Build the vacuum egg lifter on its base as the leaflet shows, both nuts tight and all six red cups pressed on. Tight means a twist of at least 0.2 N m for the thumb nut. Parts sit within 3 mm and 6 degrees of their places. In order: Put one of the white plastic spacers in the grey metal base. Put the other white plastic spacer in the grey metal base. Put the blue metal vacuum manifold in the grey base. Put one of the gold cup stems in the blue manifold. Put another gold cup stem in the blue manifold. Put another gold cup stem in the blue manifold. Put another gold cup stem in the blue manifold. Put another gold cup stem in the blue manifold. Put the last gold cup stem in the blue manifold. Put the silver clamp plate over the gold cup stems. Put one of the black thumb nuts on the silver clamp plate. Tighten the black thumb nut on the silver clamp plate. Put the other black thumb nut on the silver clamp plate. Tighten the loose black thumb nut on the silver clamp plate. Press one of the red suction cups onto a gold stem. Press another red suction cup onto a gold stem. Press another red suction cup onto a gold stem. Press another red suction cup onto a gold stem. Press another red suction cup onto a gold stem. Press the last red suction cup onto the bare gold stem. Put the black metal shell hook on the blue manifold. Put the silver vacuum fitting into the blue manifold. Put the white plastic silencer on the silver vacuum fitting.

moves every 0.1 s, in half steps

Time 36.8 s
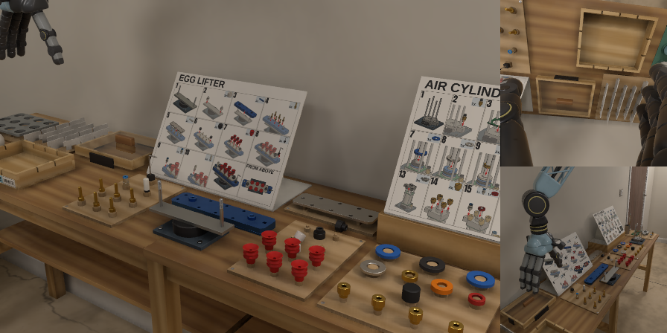C521 R361564621500600500416500554152t500408676i530590678m500590678r470590678e380413542

hold
B500500498
B500500493
B500500486
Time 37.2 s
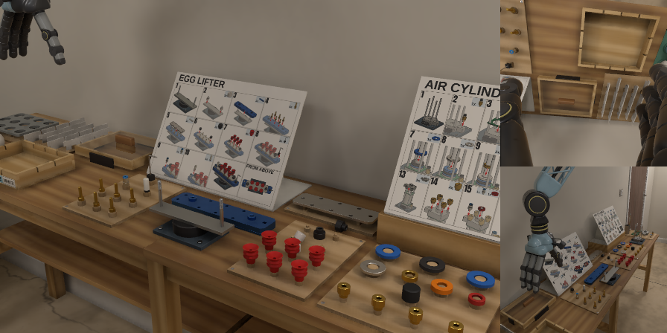C521 R363564621500600500417500555152t500408676i530590678m500590678r470590678e380413542

B500500479
R502500499 B500500472
R502500498 B500500466
B500500460
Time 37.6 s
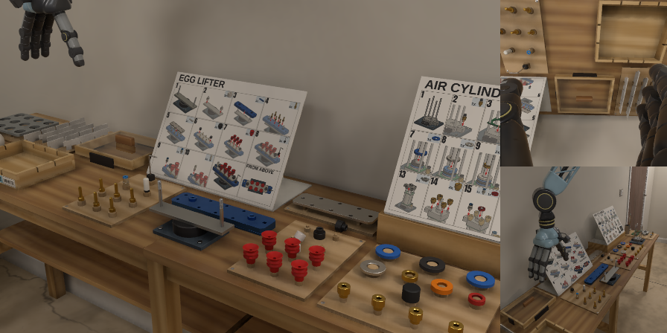C521 R379565615500600500422500562152t500408676i530590678m500590678r470590678e389413536

R502500498 B500500453
B500500447
B500500442
B500500438
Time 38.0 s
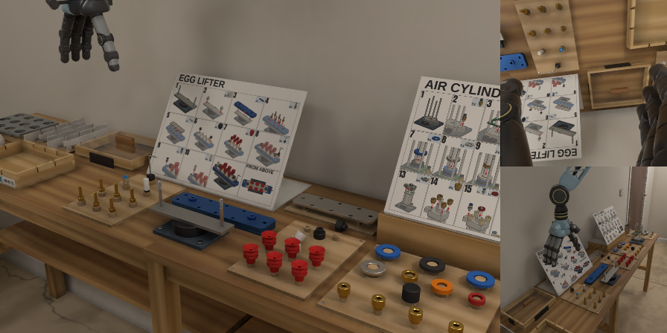C521 R407565602500600500433500574152t500408676i530590678m500590678r470590678e403413523

R502498498 B500500434
B500500430
B500500426
B500500423
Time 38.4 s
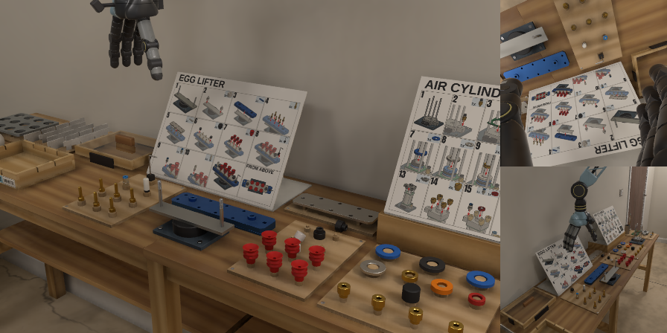C521 R441564578500600500450500587152t500408676i530590678m500590678r470590678e419413502

B500500421
B500500420
B500500419
B500500418
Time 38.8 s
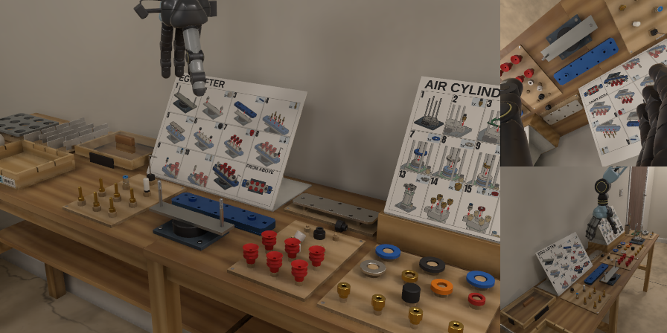C521 R471564543500600500472500596152t500408676i530590678m500590678r470590678e432413475

B500500419
B500500420
R500500500 B500500421
B500500423
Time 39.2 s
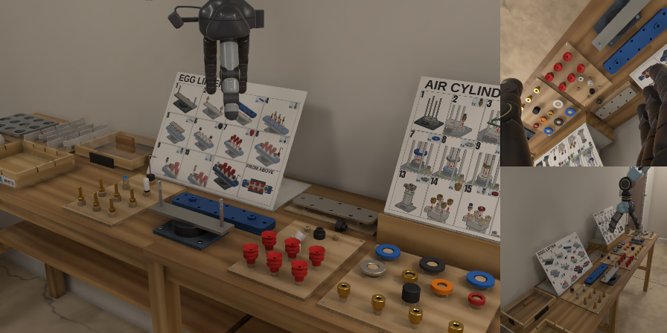C521 R491565502500600500495500600152t500408676i530590678m500590678r470590678e438413445

B500500427
B500500430
B500500433
B500500438
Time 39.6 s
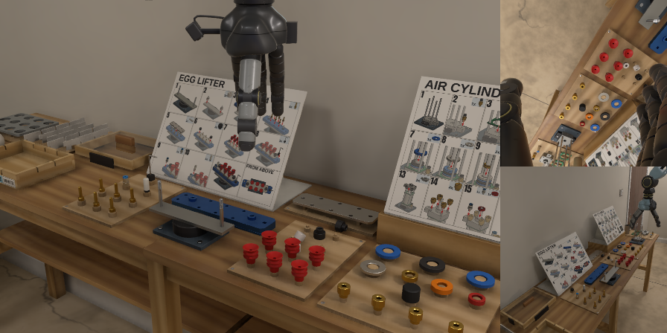C521 R501565464500600500516500599152t500408676i530590678m500590678r470590678e437413418

B500500443
R499500502 B500500448
B500500453
R499500502 B500500459
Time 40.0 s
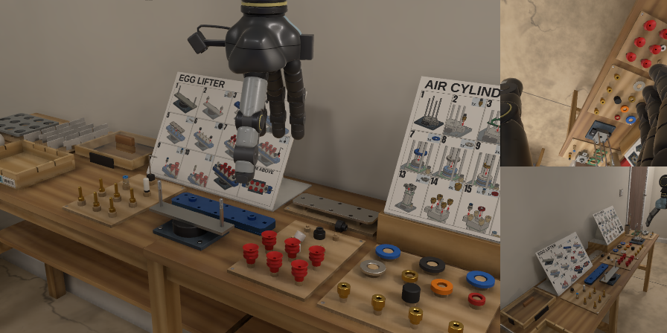C521 R503565435500600500530500595152t500408676i530590678m500590678r470590678e433413399

B500500466
R501498503 B500500473
B500500480
B500500486
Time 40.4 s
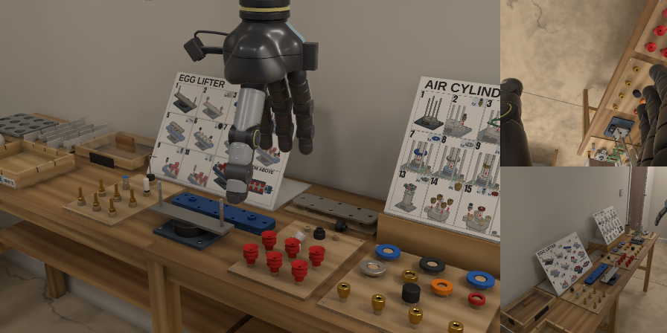C521 R503564421500600500537500593152t500408676i530590678m500590678r470590678e429413389

R498500504 B500500493
B504500498
B513500501
B524500501
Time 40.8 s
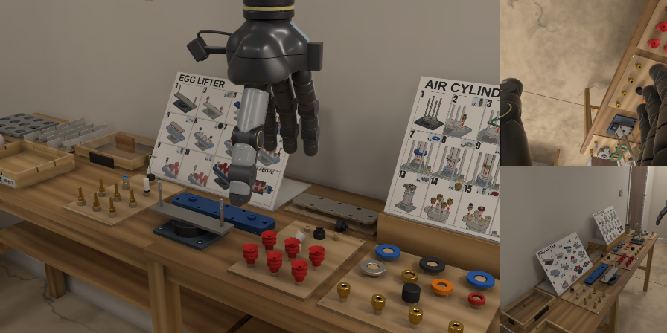C521 R505564419501600500538500592152t500408676i530590678m500590678r470590678e431413387

B536500501
R503502497 B546500501
B554500502
B560500502
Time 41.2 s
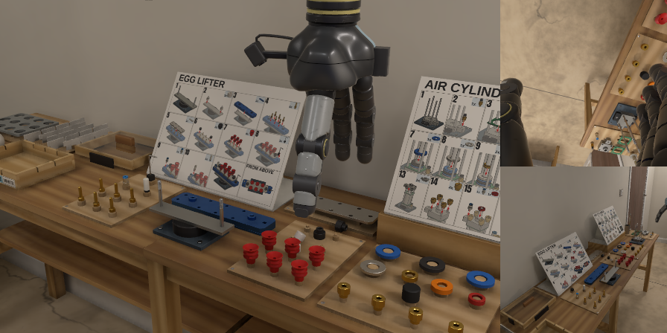C521 R525564412500600500538500593152t500408676i530590678m500590678r470590678e448413380

B565500501
B567500501
B567500501
B565500501
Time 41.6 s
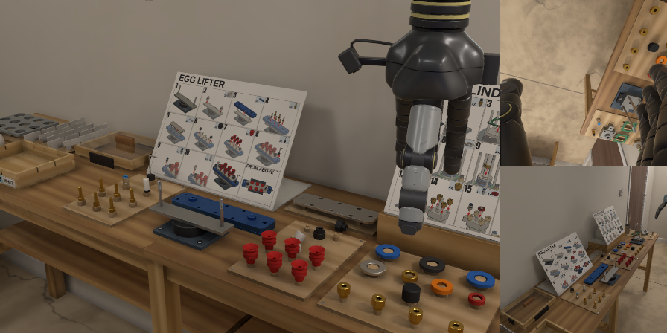C521 R551564401500600500538500593152t500408676i530590678m500590678r470590678e474413370

B560500501
B553500501
B545500501
B536500501
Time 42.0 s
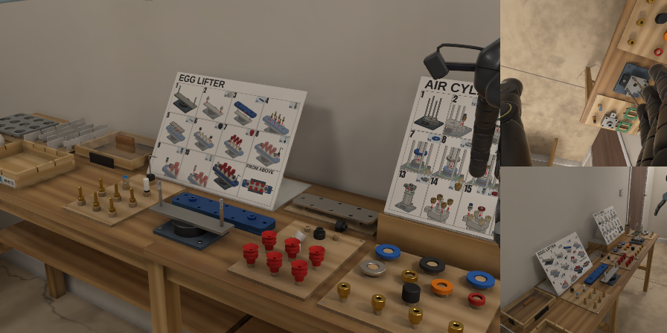C521 R571565394500600500537500593152t500408676i530590678m500590678r470590678e495413361

B524500500
B512500500
B503500502
B500500507
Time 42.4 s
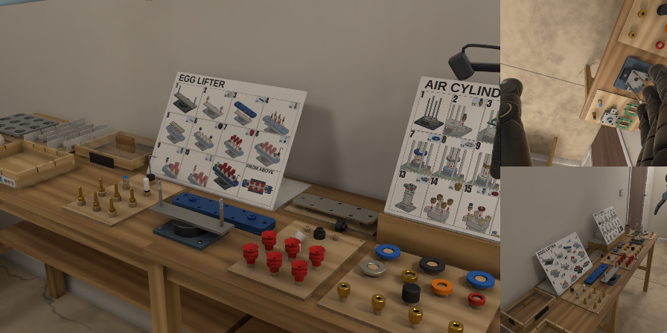C521 R575564393500600500537500593152t500408676i530590678m500590678r470590678e502413359

B499500514
B500500522
R501500503 B500500529
B499500535
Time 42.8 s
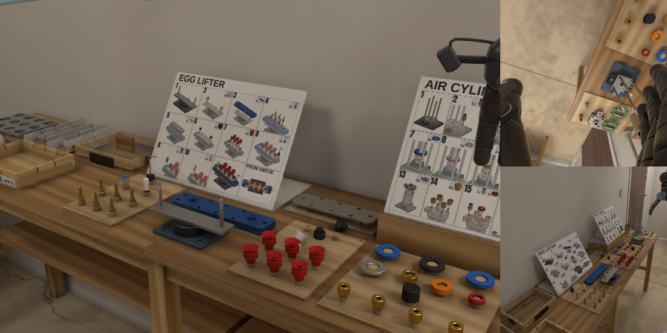C521 R576564407500600500530500595152t500408676i530590678m500590678r470590678e504413366

R499500502 B499500541
B500500547
R499500502 B500500553
B500500558
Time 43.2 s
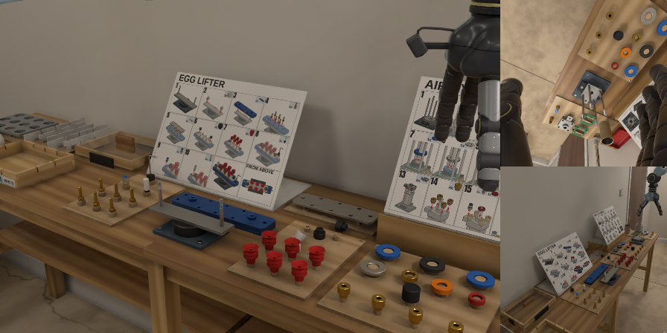C521 R574565435500600500516500599152t500408676i530590678m500590678r470590678e508413383

B500500563
R499500502 B500500568
B500500571
B500500574
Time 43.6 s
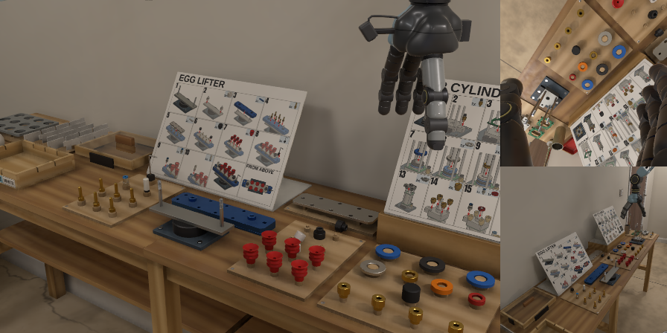C521 R564565473500600500496500600152t500408676i530590678m500590678r470590678e510413408

R500498500 B500500577
R498498501 B500500579
B500500580
B500500581
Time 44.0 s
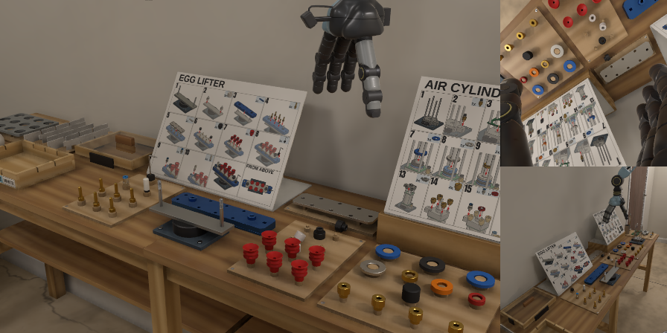C521 R543565513500600500473500596152t500408676i530590678m500590678r470590678e506413438

B500500581
B500500581
B500500580
B500500578
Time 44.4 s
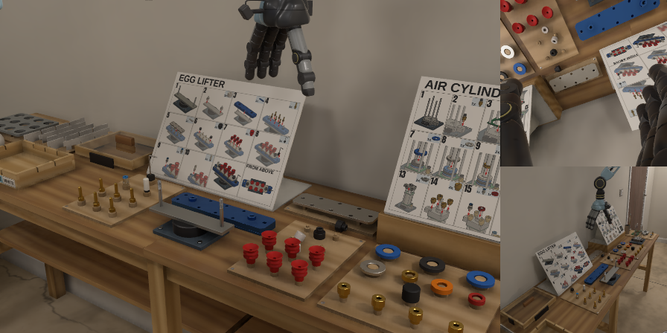C521 R513564548500600500451500587152t500408676i530590678m500590678r470590678e495413466

B500500576
B500500573
B500500569
B500500565
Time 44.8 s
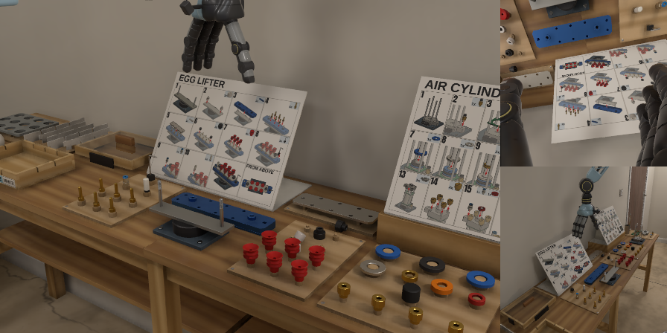C521 R480564572500600500433500574152t500408676i530590678m500590678r470590678e479413489

R502500498 B500500561
B500500556
B500500551
B500500545
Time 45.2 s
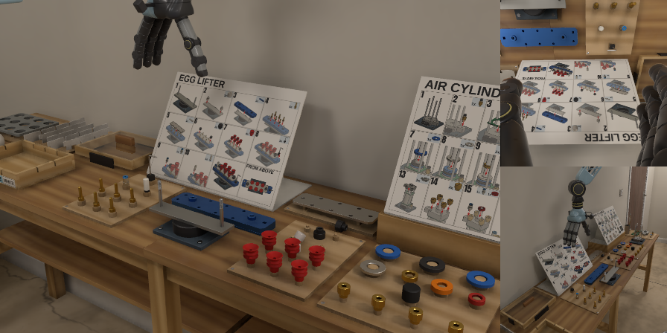C521 R452565586500600500422500563152t500408676i530590678m500590678r470590678e464413504

B500500539
R502498498 B500500532
B500500525
R502500498 B500500518
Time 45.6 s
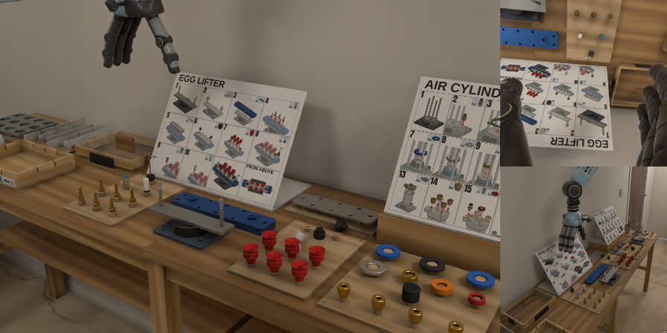C521 R436564591500600500417500555152t500408676i530590678m500590678r470590678e454412511

B500500512
R504500499
hold
hold
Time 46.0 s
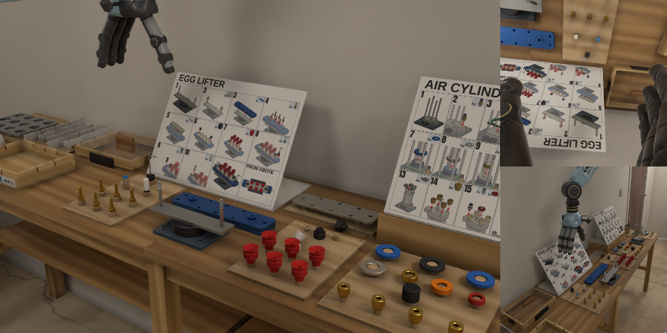C521 R433564592500600500416500554152t500408676i530590678m500590678r470590678e452413513

hold
hold
E502501
E519505
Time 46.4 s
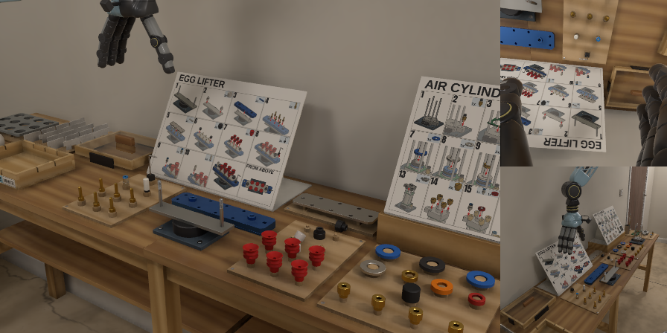C521 R434564592500600500416500554152t500408676i530590678m500590678r470590678e452413513

E548512
E581519
E602525
E604525
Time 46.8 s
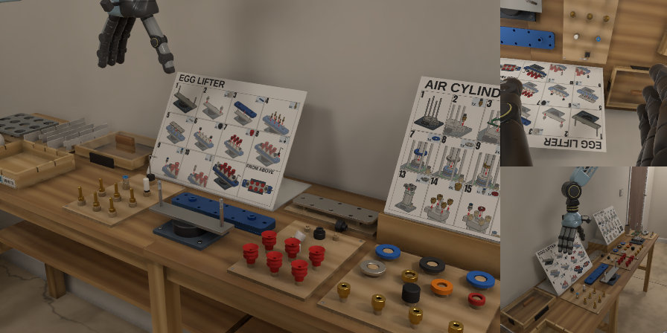C521 R434564592500600500416500554152t500408676i530590678m500590678r470590678e452413513

E585521
hold
hold
hold
